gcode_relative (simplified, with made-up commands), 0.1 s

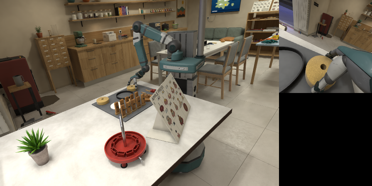R 173 -396 38, 35 -12 -93, -23 -97 4, 96, tips 15 -16 121, 22 103 125, 4 99 125. Base. Camera 1317 580 656, -72 -56 -42, -58 81 -9

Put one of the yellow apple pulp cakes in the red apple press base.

G91 G1 X1.8 Y0.6 Z11.6 A0.0 B0.0 C0.3 S87.4
